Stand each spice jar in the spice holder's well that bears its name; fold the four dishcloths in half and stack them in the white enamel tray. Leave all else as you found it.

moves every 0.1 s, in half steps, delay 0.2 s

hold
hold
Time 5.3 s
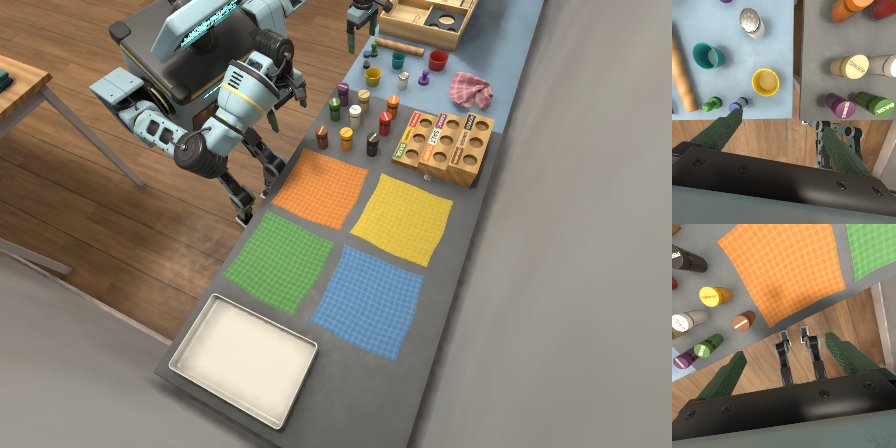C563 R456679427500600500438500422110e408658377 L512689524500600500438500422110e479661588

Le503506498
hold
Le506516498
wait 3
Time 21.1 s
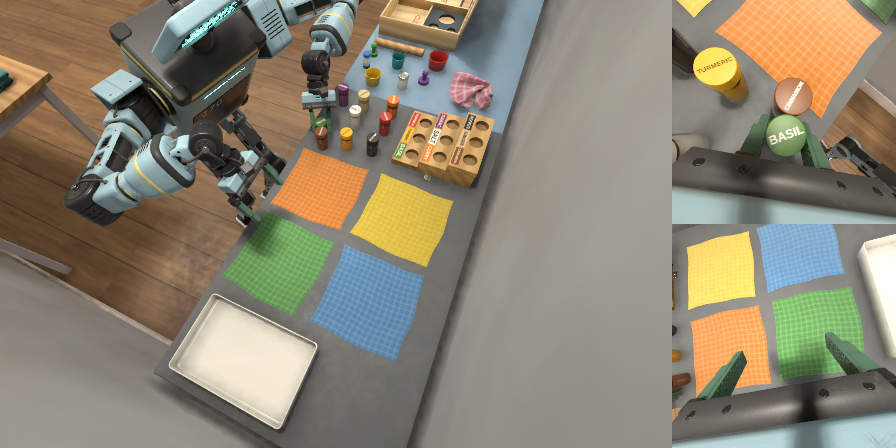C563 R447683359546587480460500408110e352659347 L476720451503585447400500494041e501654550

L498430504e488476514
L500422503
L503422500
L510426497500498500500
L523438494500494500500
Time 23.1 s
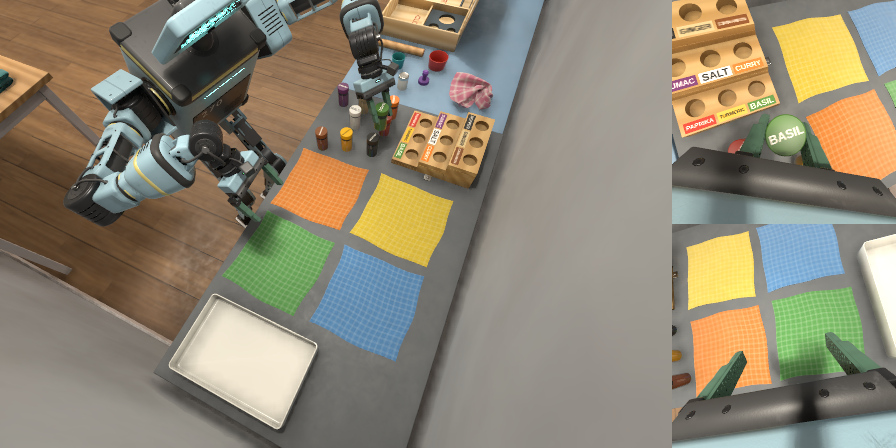C563 R447683359546587480460500408110e352659347 L528692436530585457418500443041e501643536

L578502478500476500500
L572504477500478500500
L563514481500480497500
L542536487500486497500
L523556494500492500500
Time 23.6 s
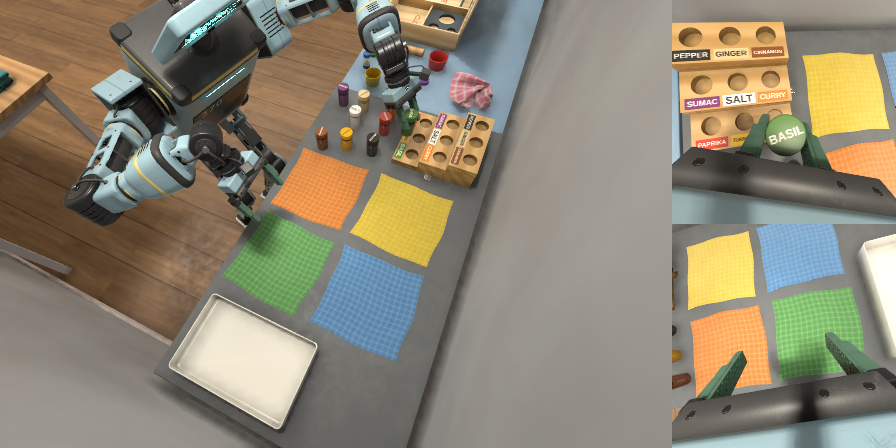C563 R447683359546587480460500408110e352659347 L550692430538585464432499426041e501644522

L510564497
L503560498
L499552498e507528500
L499538498
L498520501
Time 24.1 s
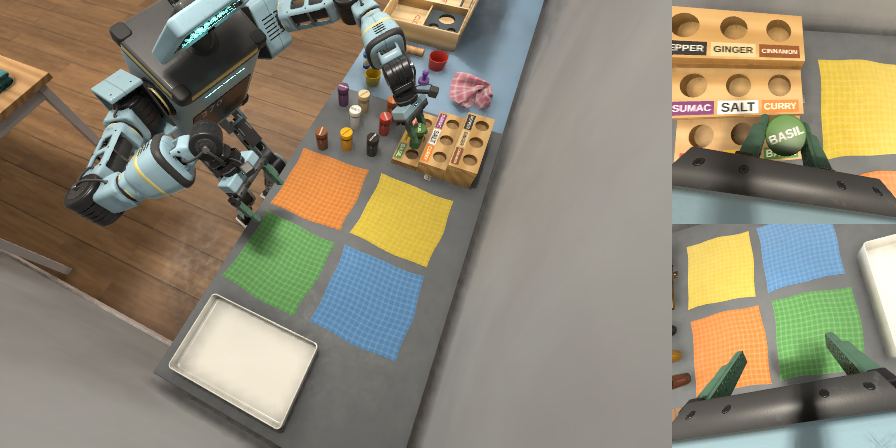C563 R447683359546587480460500408110e352659347 L556706428541585467438500422041e502650516

hold
hold
hold
hold
hold
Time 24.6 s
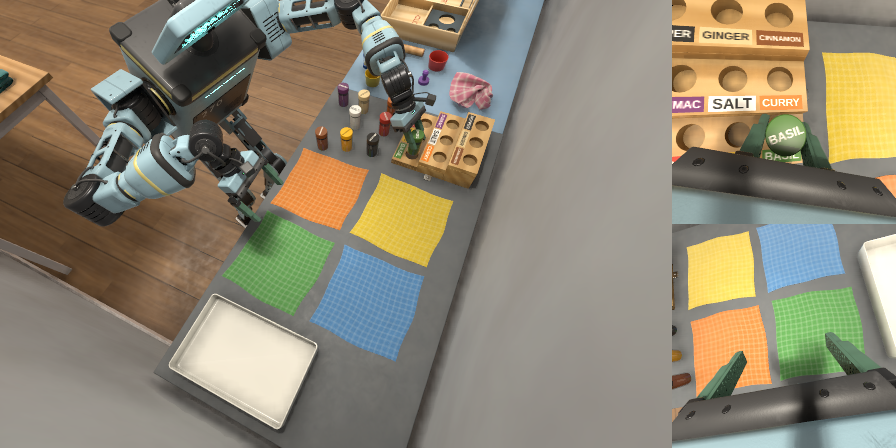C563 R447683359546587480460500408110e352659347 L556711428541585467438500422041e503653516

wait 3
L500500500
L499502498
L498506497
L498508497
L497508500
L498508501
L501506502
L500504500
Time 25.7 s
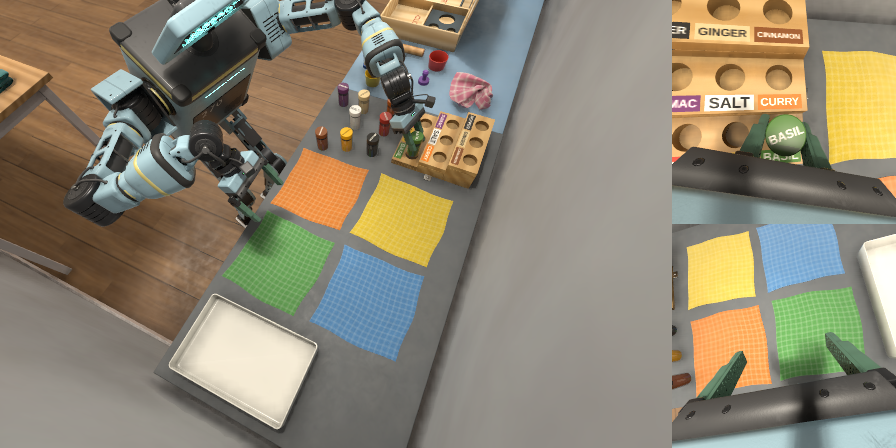C563 R447683359546587480460500408110e352659347 L556713427541585467438500422041e503653515

L500504500
hold
L500502500
L500502500
L500504500
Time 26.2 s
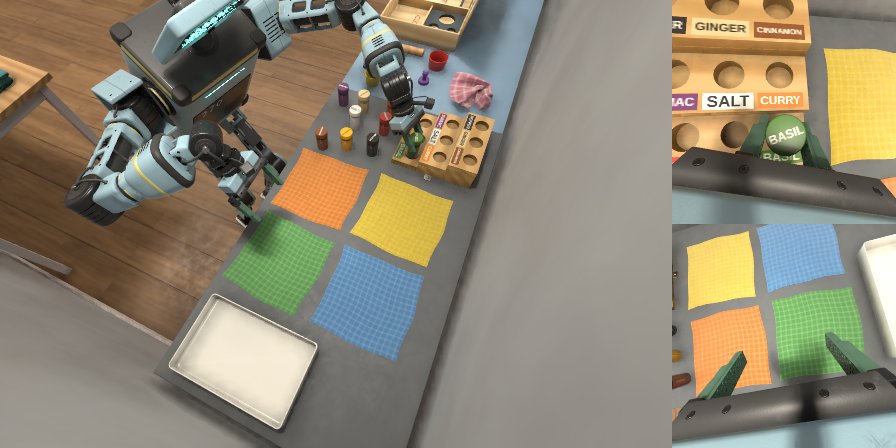C563 R447683359546587480460500408110e352659347 L556714428541585467438500422041e503654515

L500506500
L500508500
L500506500
L498504501
L498506501
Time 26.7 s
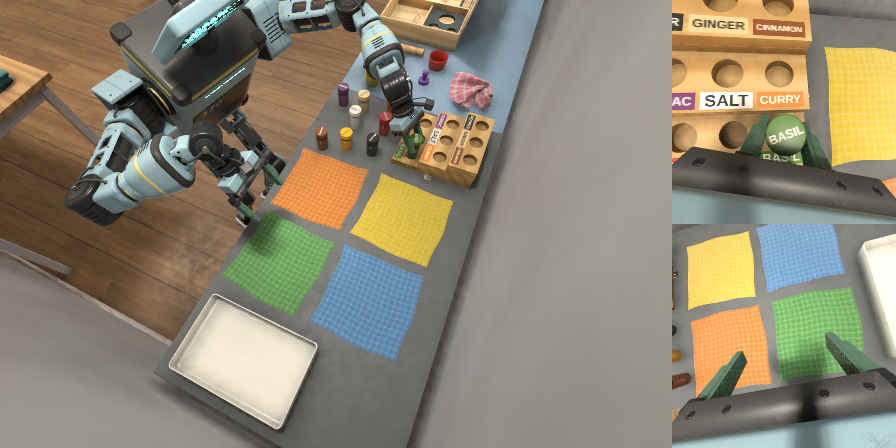C563 R447683359546587480460500408110e352659347 L556716427541585467438500422041e503654515

L500506500
L500506500
L500504500
L500504500
hold
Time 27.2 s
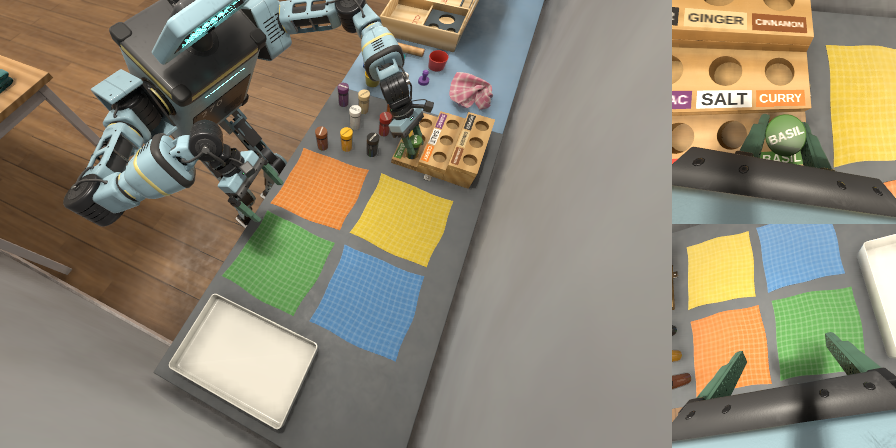C563 R447683359546587480460500408110e352659347 L556717427541585467438500422041e504655515

L500502500
L500502500
L500504500
hold
L500504500
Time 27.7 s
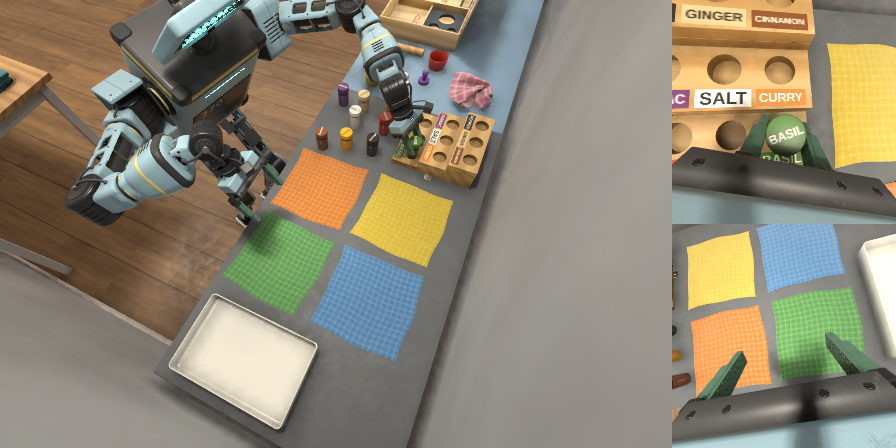C563 R447683359546587480460500408110e352659347 L556718427541585467438500422041e504655515

L500506500
L500506500500500500500
L500500500
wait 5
L500500500500500500515
hold
hold
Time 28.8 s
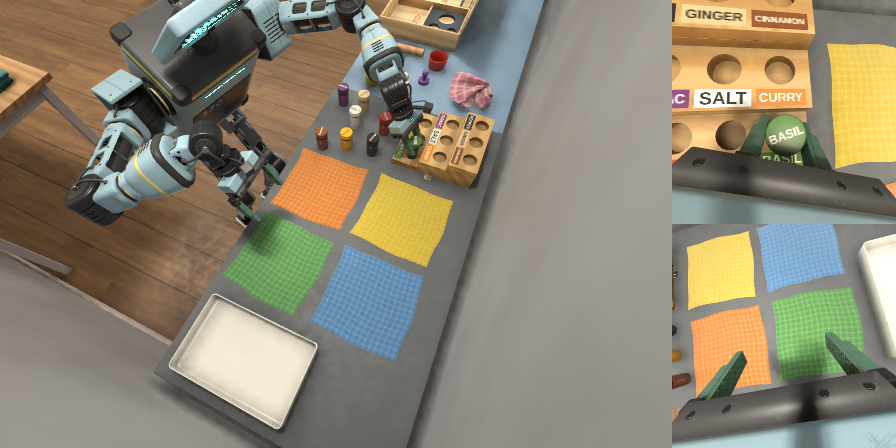C563 R447683359546587480460500408110e352659347 L556718427541585467438500422047e504655515

hold
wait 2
L500484500
L498464501
L494446502
L490442503
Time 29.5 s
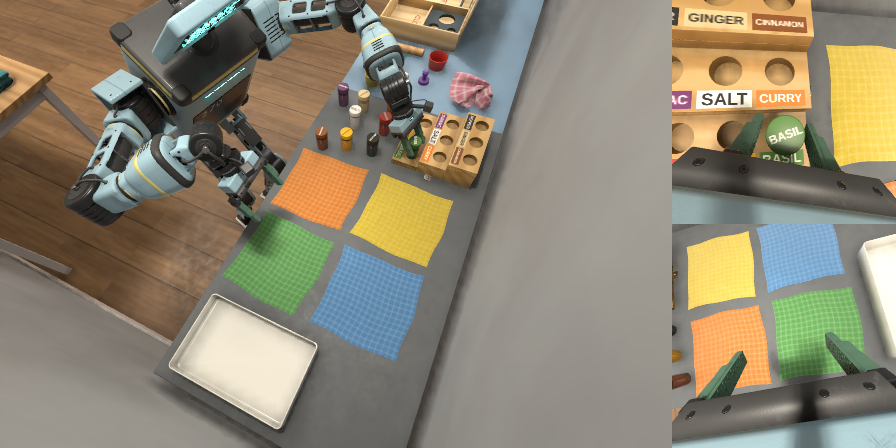C563 R447683359546587480460500408110e352659347 L556716427541585467438500422056e503655515

L473442507
L452452512500500500505
L437470516501502502500
L428484517501502502503
L424496518502504503500
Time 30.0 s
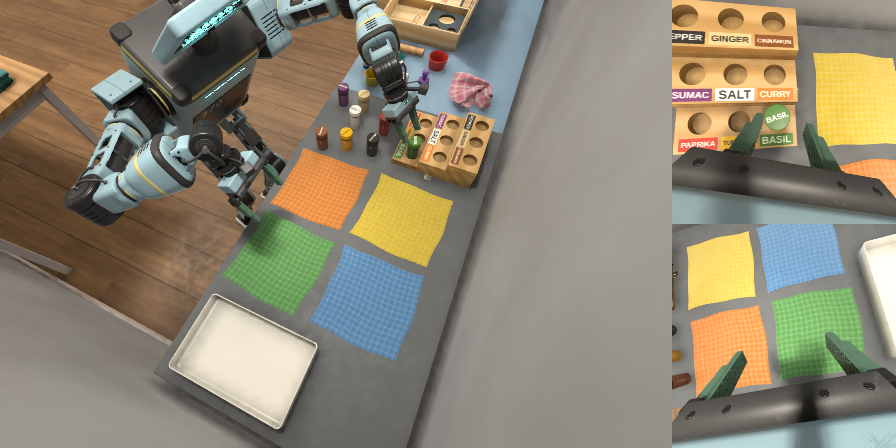C563 R447683359546587480460500408110e352659347 L546701430541585467437500422061e502645521

L424502518502504503500e497490527
L422504519502504503500e498492524
L421502517502504503504e495488521
L421502517502504503500e495488514
L421504517502504503500
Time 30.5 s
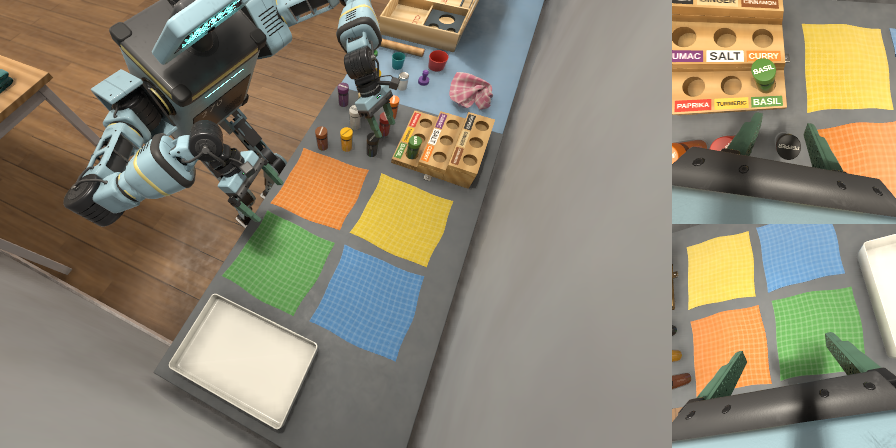C563 R447683359546587480460500408110e352659347 L527701434539586467435500424059e501642528

L424504518502504503500
L426504517502504503503
L435506515502504503500
L445512513502504503500
L467520509
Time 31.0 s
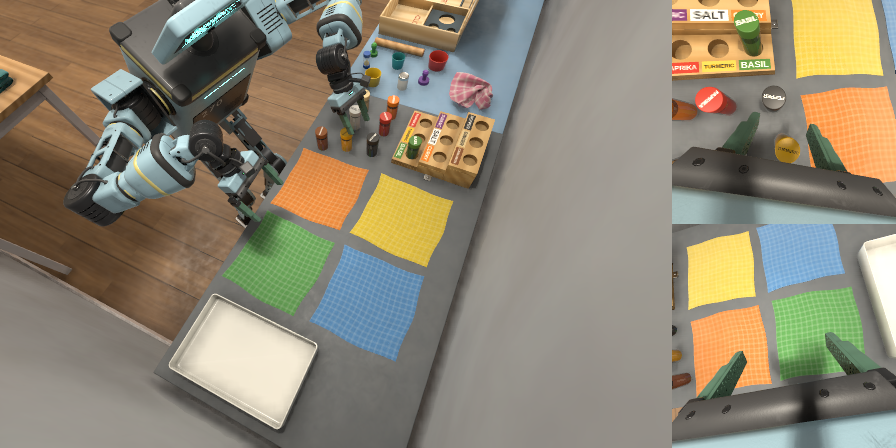C563 R447683359546587480460500408110e352659347 L505702439535588467432500427066e499637531

L484522505
L494514502
hold
hold
L502508499
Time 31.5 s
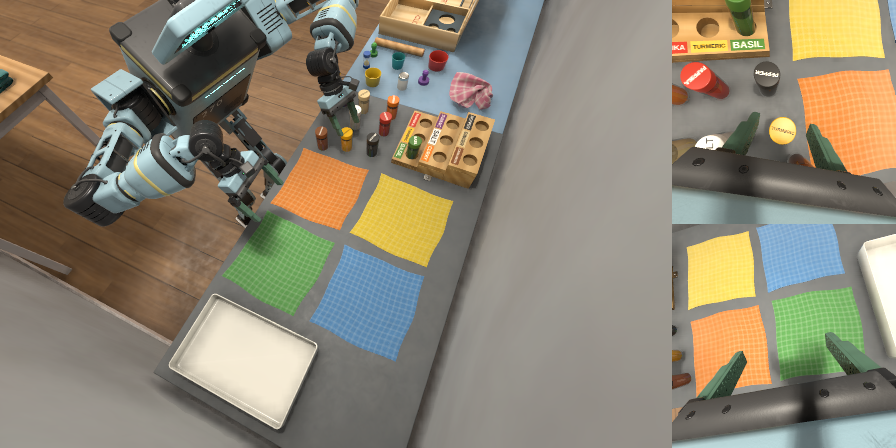C563 R447683359546587480460500408110e352659347 L500706441534588467431500427066e499638531

L502516499e505512496
L500524500e506516495
L500530500e507516493
L500534500e507516493
L500536500
L500536500
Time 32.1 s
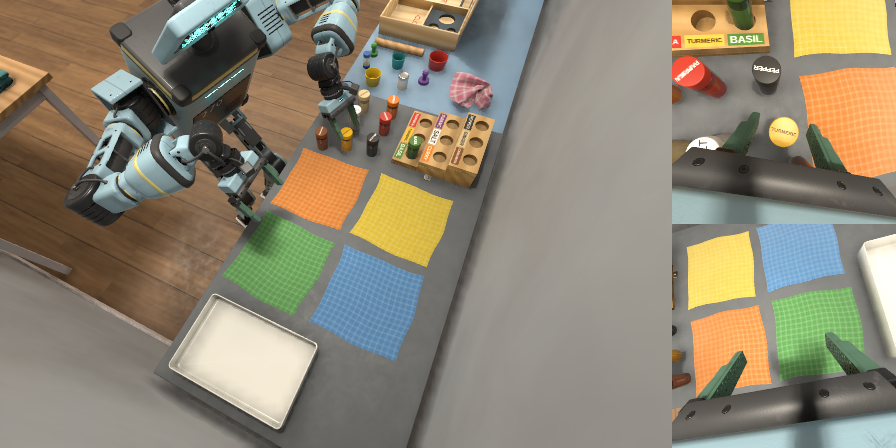C563 R447683359546587480460500408110e352659347 L500711440534588467431500427066e500641529

L500532500
L500524500
L500514500
L500508500
hold
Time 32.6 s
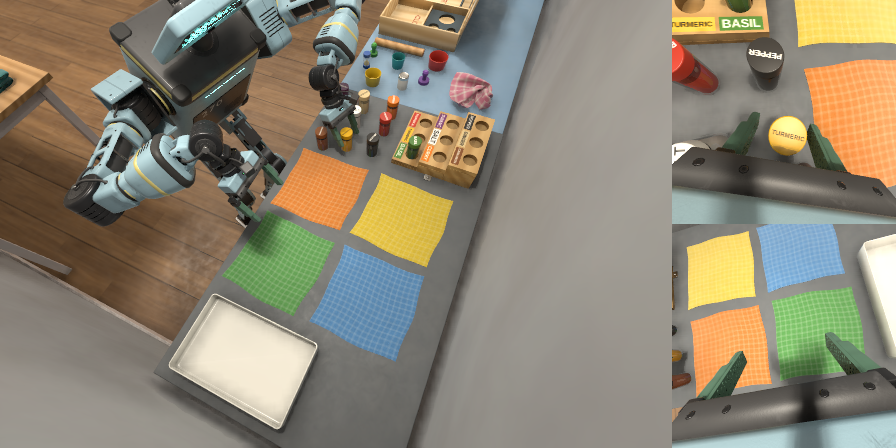C563 R447683359546587480460500408110e352659347 L500720440534588467431500427066e502644528

hold
hold
L500500500500500500460
L500500500500500500460
L500500500500500500460
L500500500500500500460
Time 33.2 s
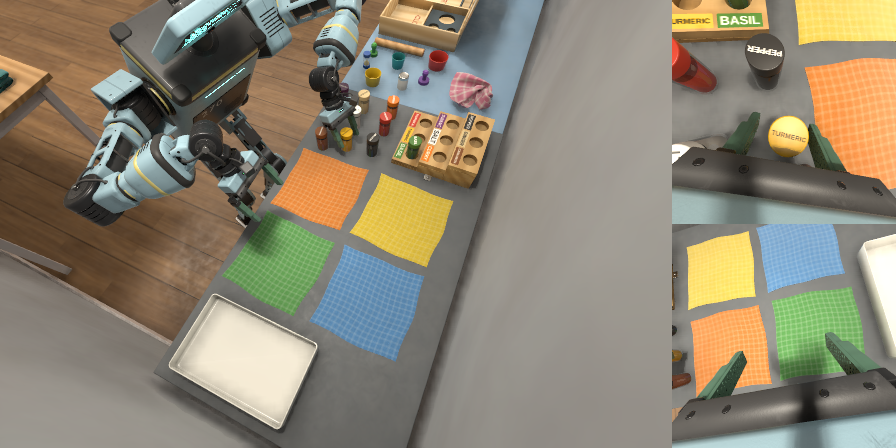C563 R447683359546587480460500408110e352659347 L500720440534588467431500427057e502645528

L501500502502500499490
L501500502502500499490
L502500499500500500490
hold
hold
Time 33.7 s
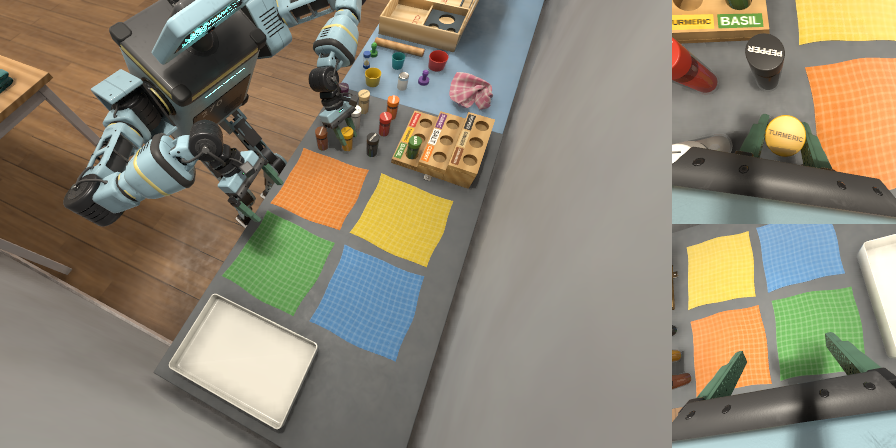C563 R447683359546587480460500408110e352659347 L500720441534588468431500427041e502644527

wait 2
L500482500
L498464501
L498444501
L500430500
L501422502e488472521
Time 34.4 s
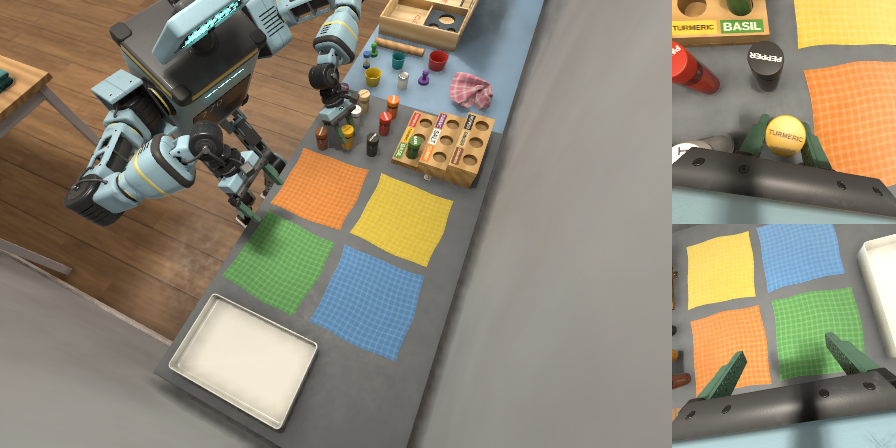C563 R447683359546587480460500408110e352659347 L500715441534588468431500427041e500641529

L503420500e488476518
L513430501
L527444500
L548466502500498500500
L567486504500496500500
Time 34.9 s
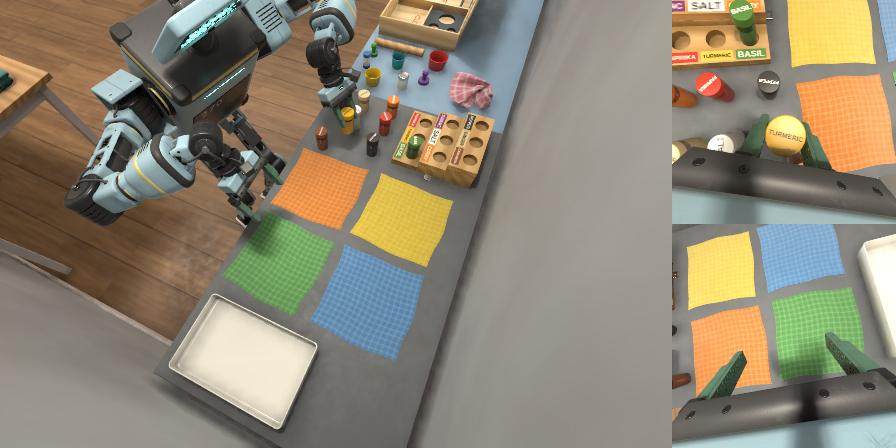C563 R447683359546587480460500408110e352659347 L501697441534588468431500427041e498635533

L578496505
L580498504500498500500
L581498503500496500500
L581498503
L580498504499496498500e509520496
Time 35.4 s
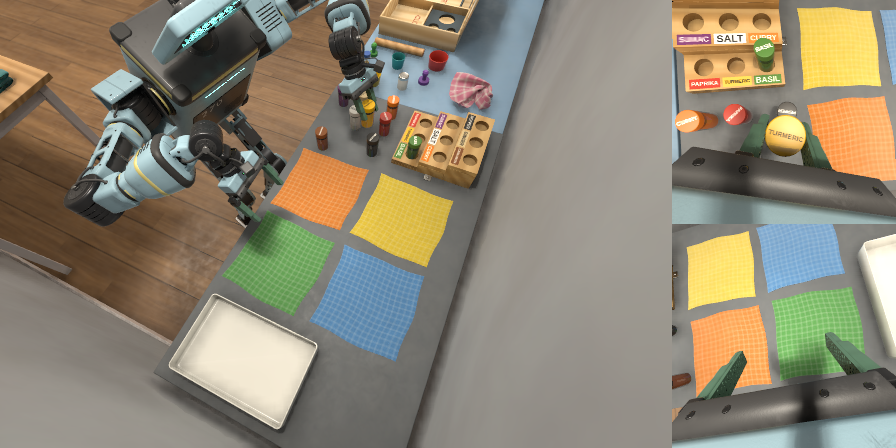C563 R447683359546587480460500408110e352659347 L521692442534589469433500426041e498638536

L580500504499496498500
L581500506
L581498506500496500500
L581498506
L577500504500496497500
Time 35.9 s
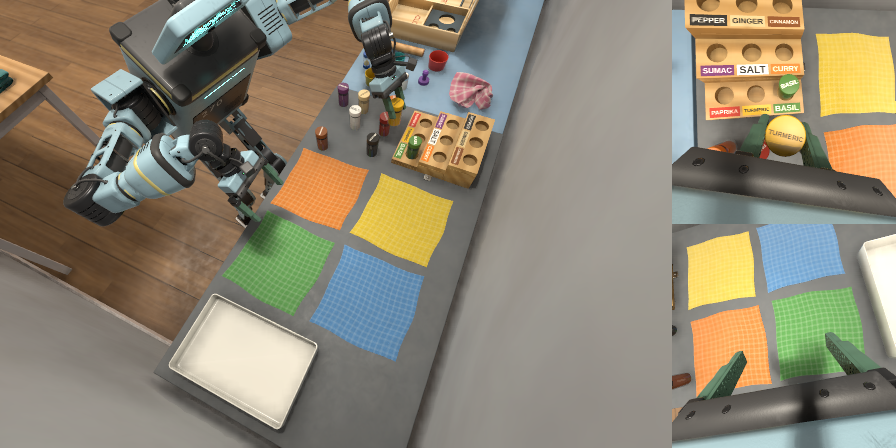C563 R447683359546587480460500408110e352659347 L543692443535588469435499424041e501642533

L574504506
L562514504500498500500
L544536503500498500500
L523556501
L508566501
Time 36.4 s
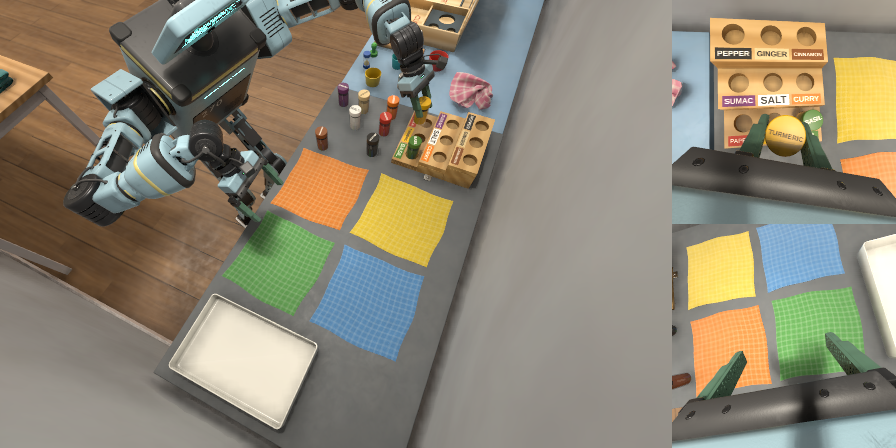C563 R447683359546587480460500408110e352659347 L562695445536589471437500422041e502647526

L501562502
L500550500
L499536498
L499518498
hold
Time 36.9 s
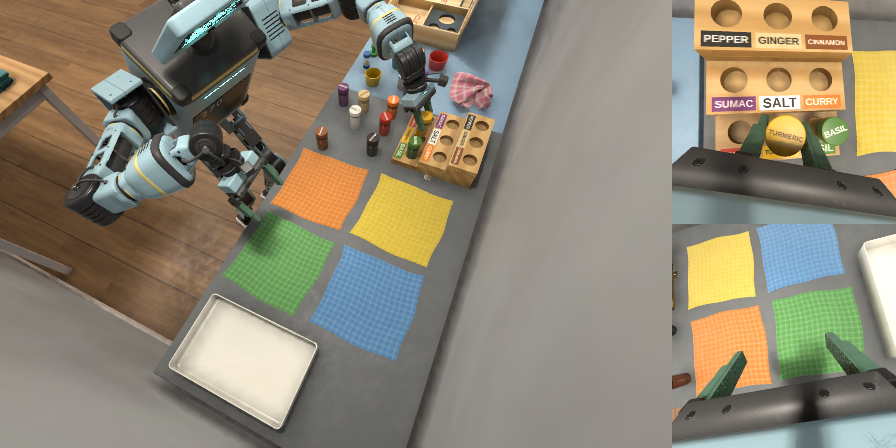C563 R447683359546587480460500408110e352659347 L564709445537588471438500422041e504652526

hold
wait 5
L498500501
L498502501
L497504502
L497506502
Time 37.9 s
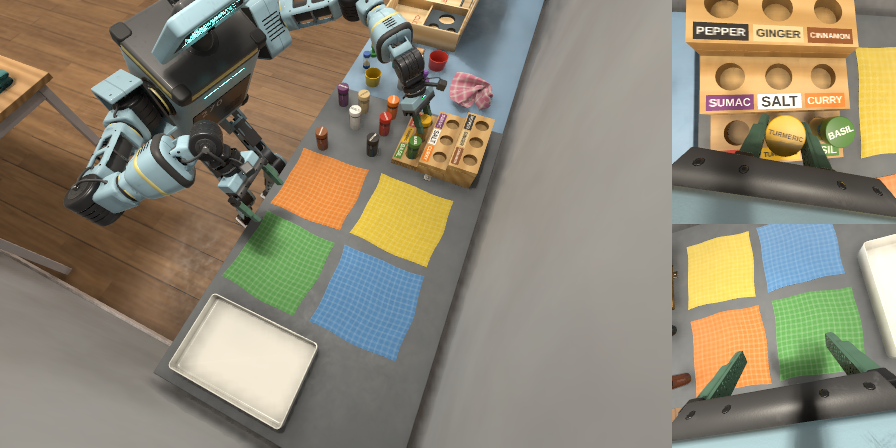C563 R447683359546587480460500408110e352659347 L564712445537588471438500422041e504652526

L498506501
L498506501
L500504500
L500504500
hold
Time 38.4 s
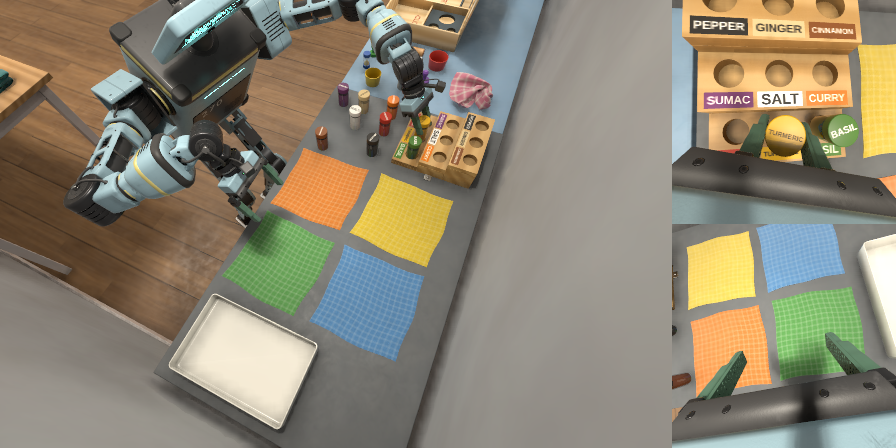C563 R447683359546587480460500408110e352659347 L563713445537588471438500422041e504653526

L500502500
L500502500
L500502500
L500502500
L500504500
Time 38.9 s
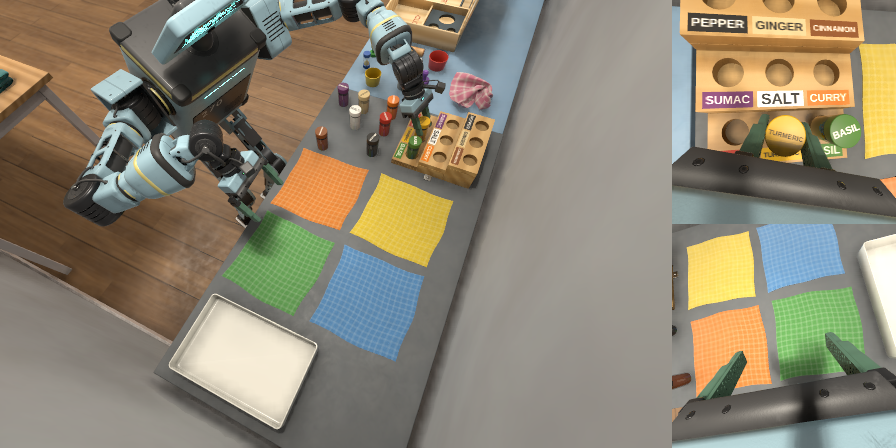C563 R447683359546587480460500408110e352659347 L563714445537588471438500422041e504653526

L500506500
L498506501
L498506501
L500506500
L500506500
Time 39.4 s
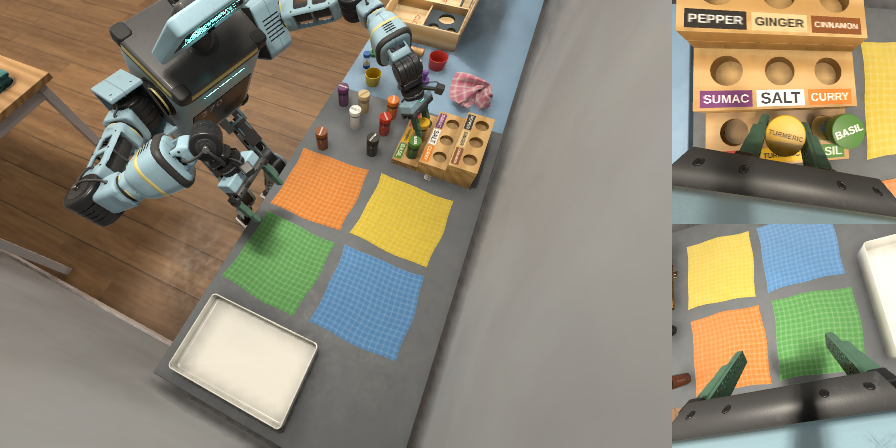C563 R447683359546587480460500408110e352659347 L563716445537588471438500422041e504654526

L500506500
L500504500e502512503
L500504500e502512503
Le500502503
L500502500
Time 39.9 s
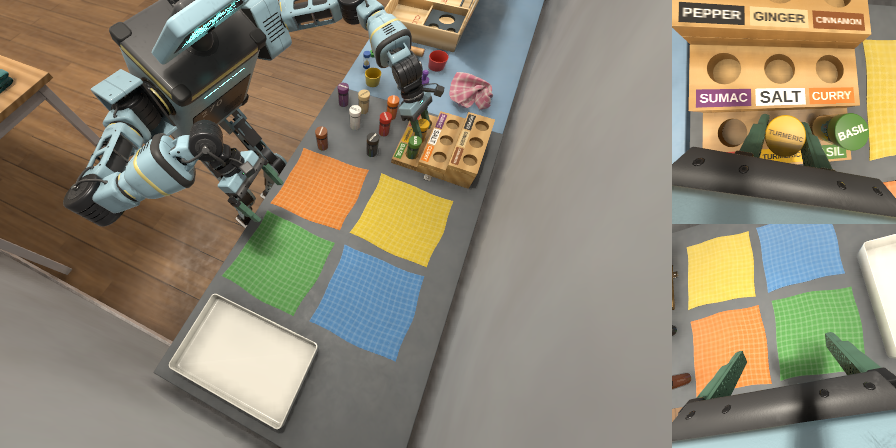C563 R447683359546587480460500408110e352659347 L563718445537588471438500422041e505656527

L499504498
L500504500
L500504500
hold
L500504500
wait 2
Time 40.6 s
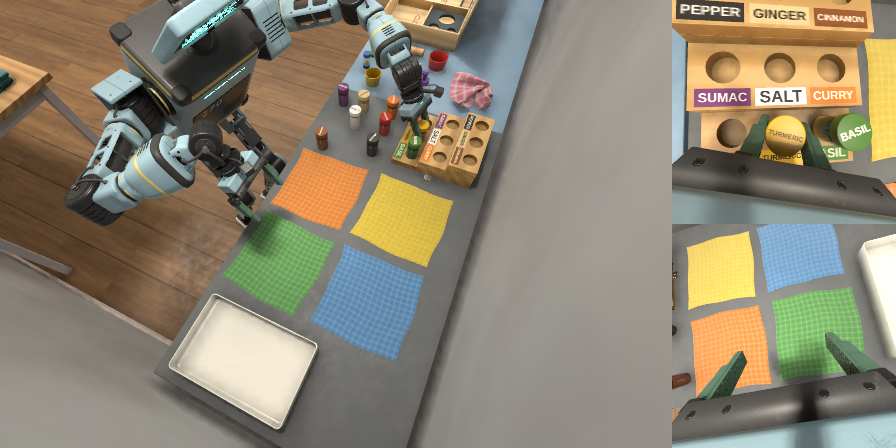C563 R447683359546587480460500408110e352659347 L563718445537588471438500422041e505656526

L500500500
hold
hold
hold
L500500500500500500515
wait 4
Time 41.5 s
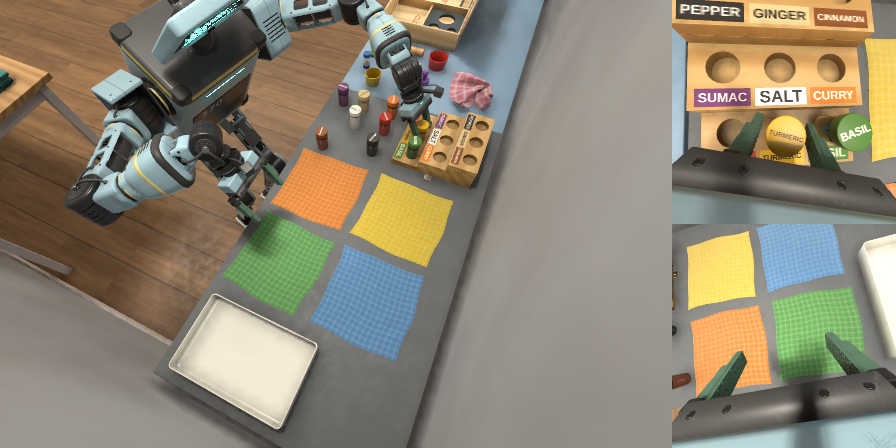C563 R447683359546587480460500408110e352659347 L563718445537588471438500422056e505656526

hold
L500486500
L498468501
L497446502
L490436507
L475438513
L457450519501498502504
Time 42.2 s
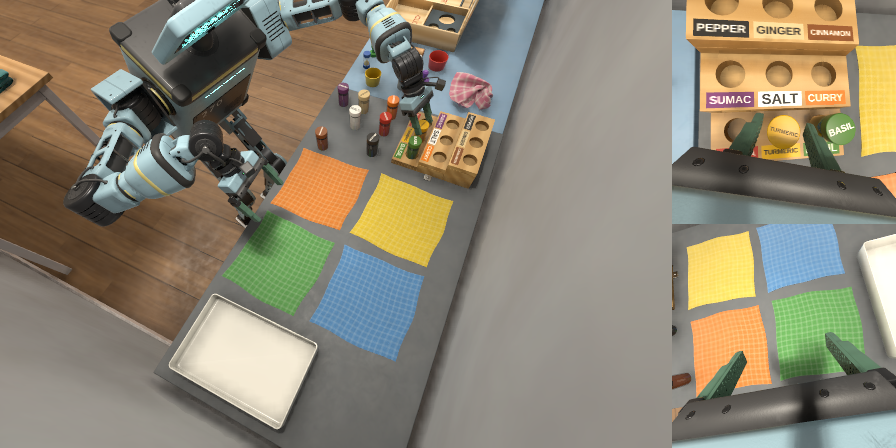C563 R447683359546587480460500408110e352659347 L562708445537588471438500422056e504651528

L440472526502494503500
L429492532502494503506
L426504534502494503500
L425506532504492505500e491496546
L432510529504492505500
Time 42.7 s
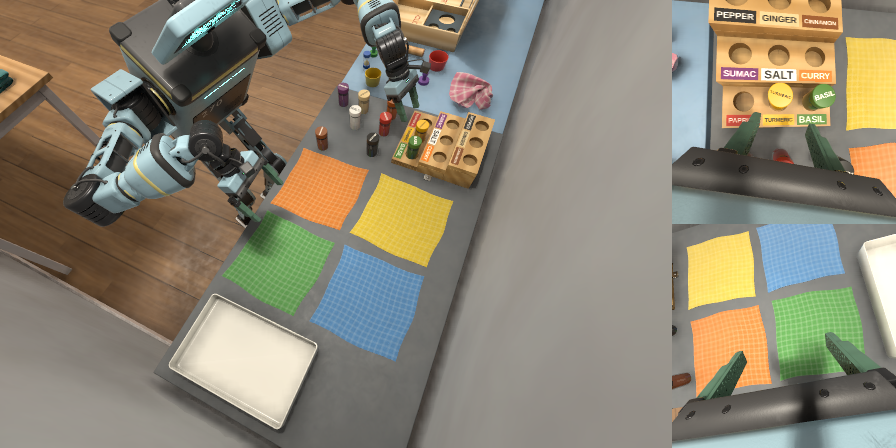C563 R447683359546587480460500408110e352659347 L546702453537589473441500419063e501645540

L445512523502494503500
L466518515
L483522507501498502506
L497516502
L500506500
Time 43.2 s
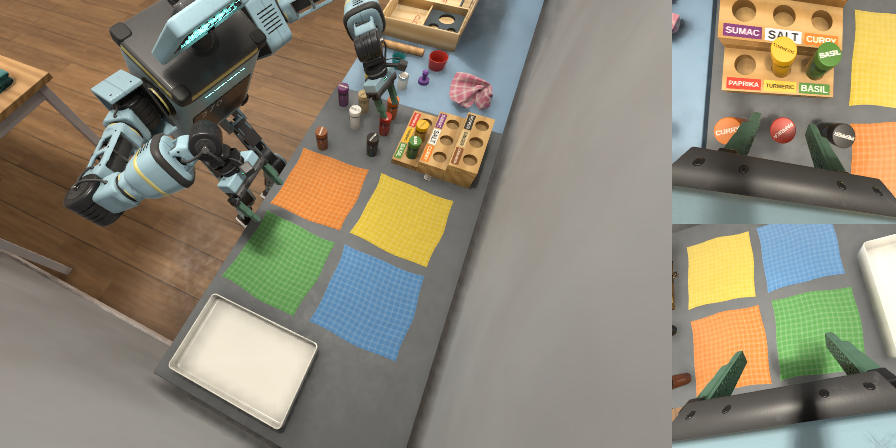C563 R447683359546587480460500408110e352659347 L534705458536590476445500417063e500645546

L500500500500502500497
L500500500
hold
hold
hold
L499506498
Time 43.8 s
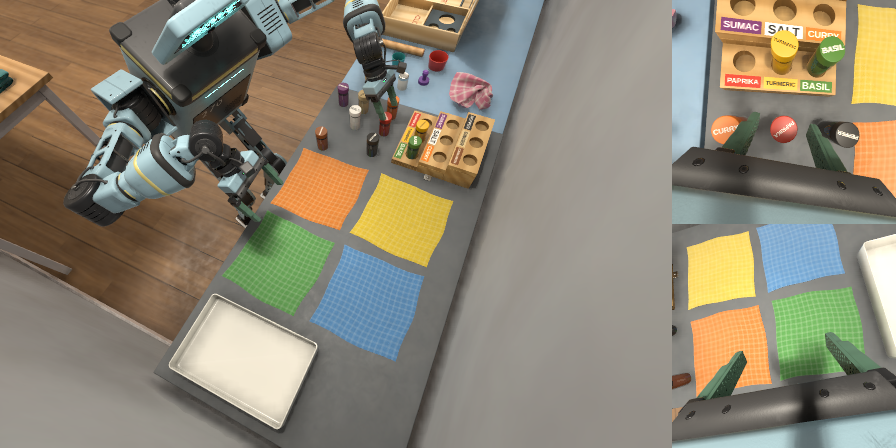C563 R447683359546587480460500408110e352659347 L534706458536590476444500417066e500645546

L499516498
L502526499
L503530500
L501534502
L498534501
L497534500
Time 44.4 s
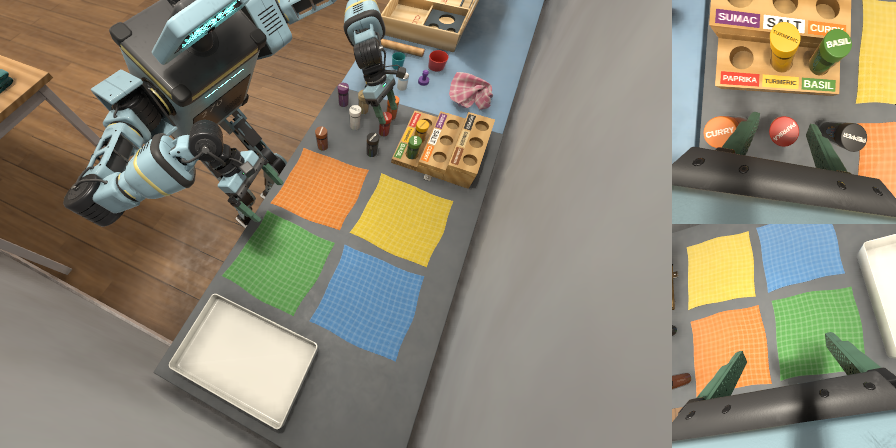C563 R447683359546587480460500408110e352659347 L534712458536590477444500417066e501648545

L499532498
L500526500
L501516502
hold
hold
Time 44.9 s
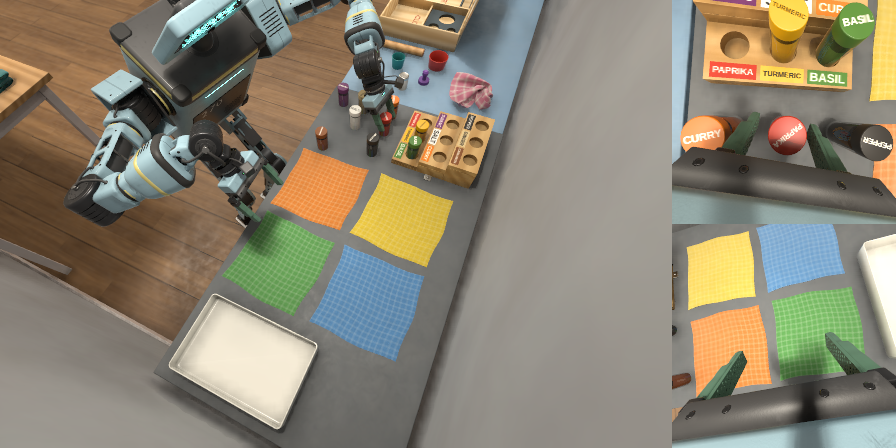C563 R447683359546587480460500408110e352659347 L534719458536590477444500417066e502650544

hold
L500500500501500502460
L500500500500498500460
L499500498500500500460
L500500500500500500460
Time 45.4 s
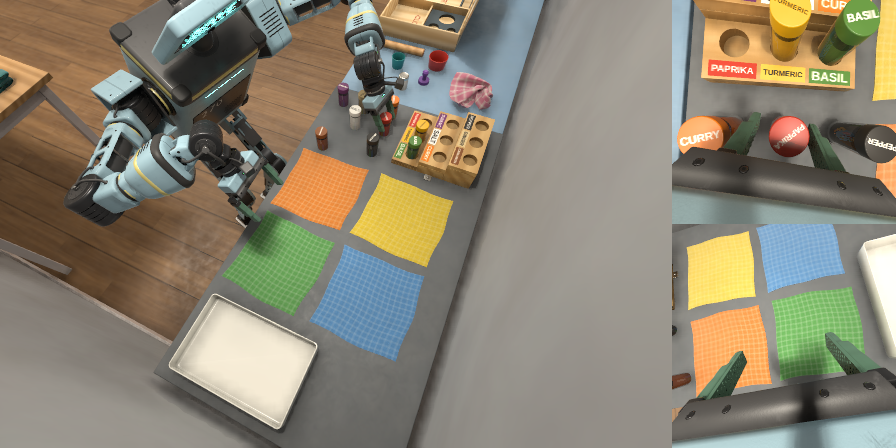C563 R447683359546587480460500408110e352659347 L534720458536591477445500417049e502650544

L500500500500500500490
L500500500500500500490
L500500500500500500490
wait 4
L500484500e499500506
L501464502e497496507
L501444502
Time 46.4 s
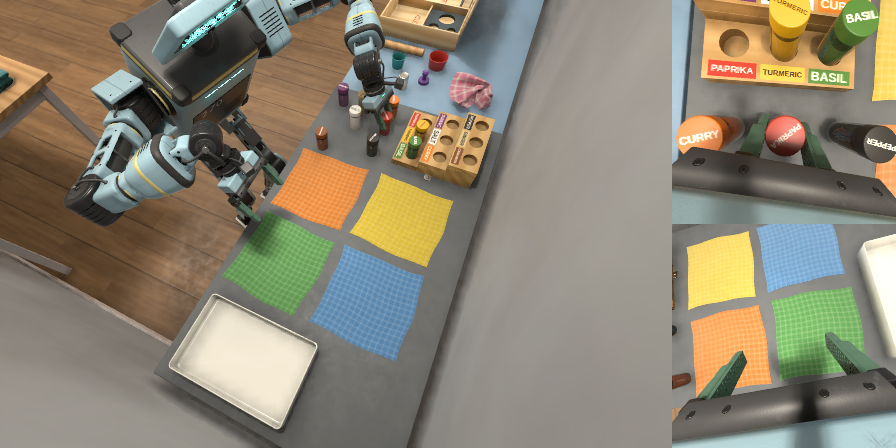C563 R447683359546587480460500408110e352659347 L534719458536591477445500417041e502650544

L500430500
L499422498
L503420498
L514428499
L527444503
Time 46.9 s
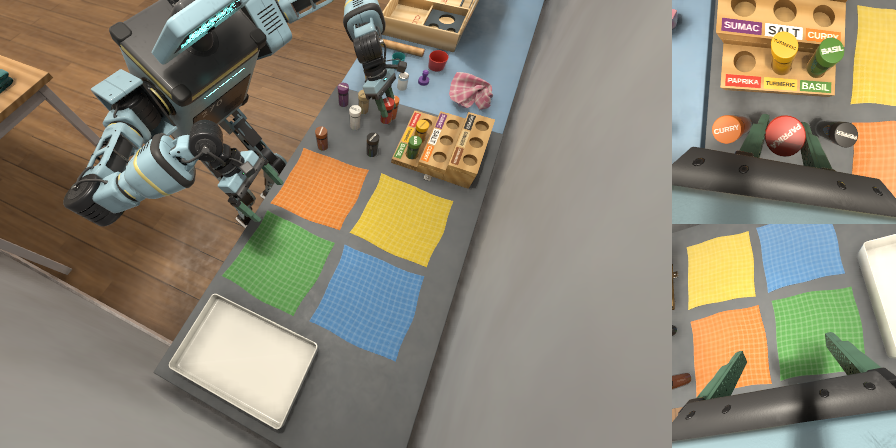C563 R447683359546587480460500408110e352659347 L534701458536590477445500417041e499644546

L547466508
L566484509
L577496508
L580498509
L579498510e511518477
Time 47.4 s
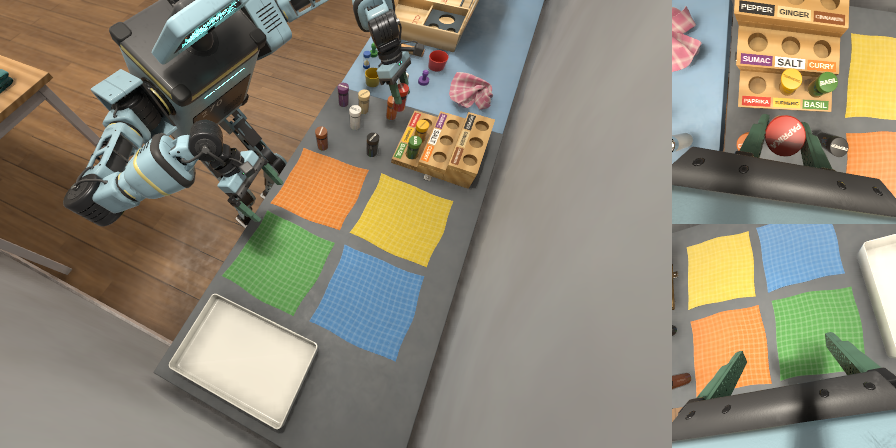C563 R447683359546587480460500408110e352659347 L548693460535591477445500417041e499642544

L579498510
L574504510
L565512508
L545534504
L524552502
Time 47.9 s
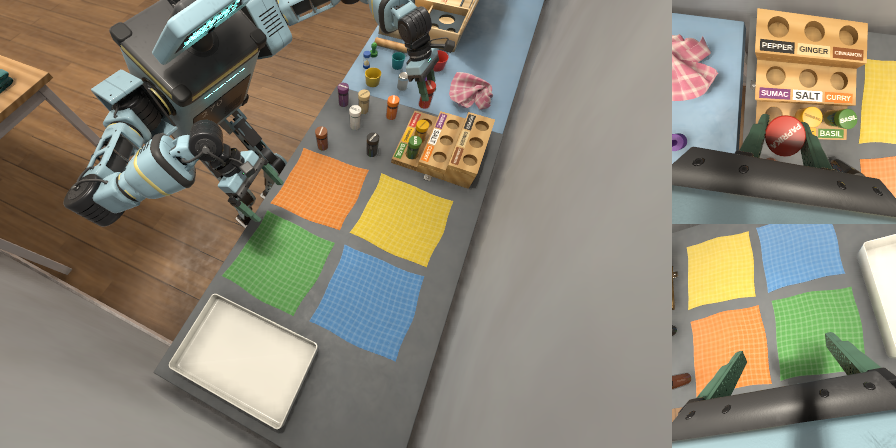C563 R447683359546587480460500408110e352659347 L568694462535591477445500417041e502646536

L508562501
L501562502
L500552500
L500536500
L498518501
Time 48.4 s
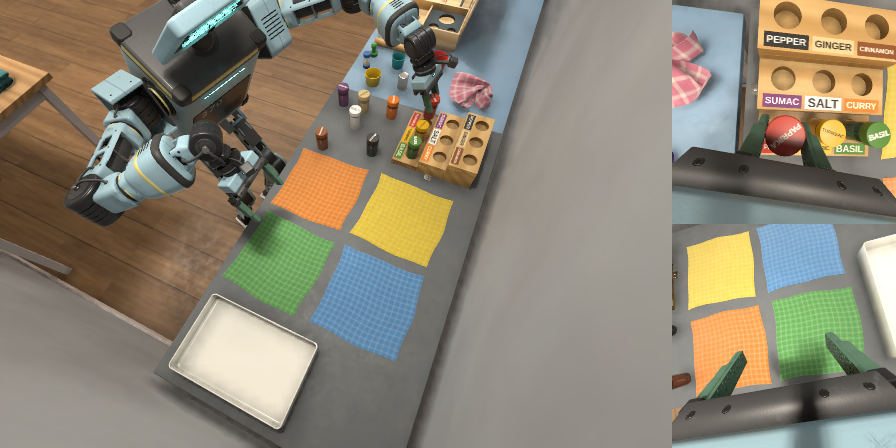C563 R447683359546587480460500408110e352659347 L571708462536591477445500417041e503652535

hold
hold
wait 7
L500500500
L498504501
L497506500
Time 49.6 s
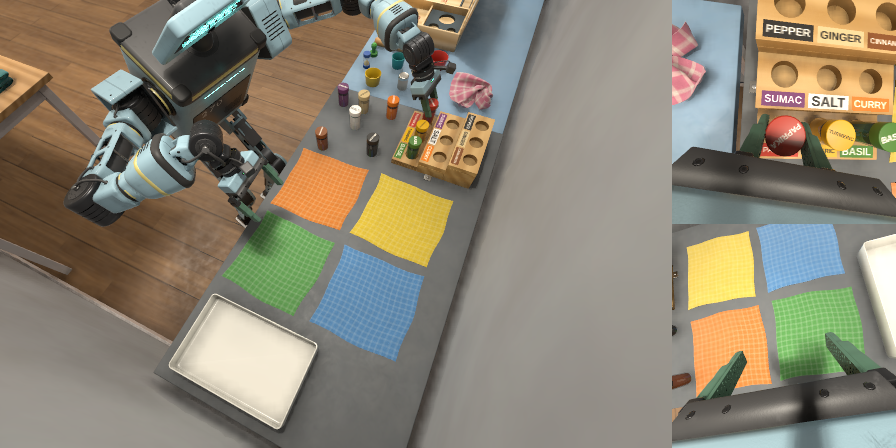C563 R447683359546587480460500408110e352659347 L571711462536591477445500417041e504653535

L498506501
L498506501
L498506501
L499506498
L500504500
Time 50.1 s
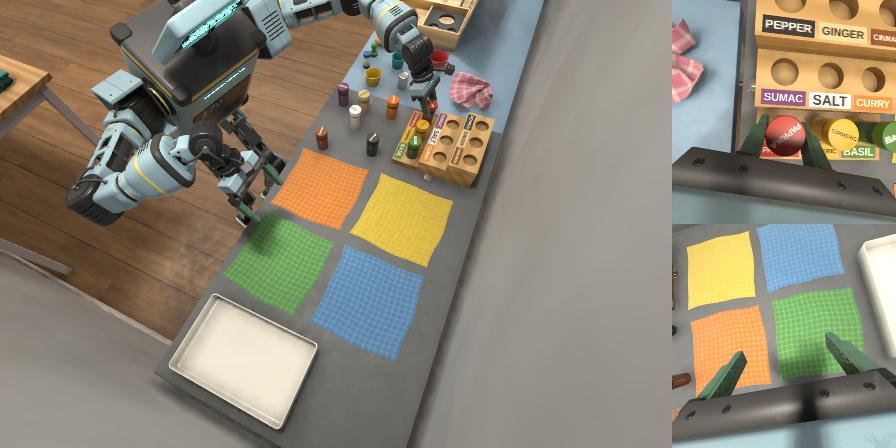C563 R447683359546587480460500408110e352659347 L571713463536590477445500417041e504654536

L500502500
L500502500
L500504500
L500504500
L500504500
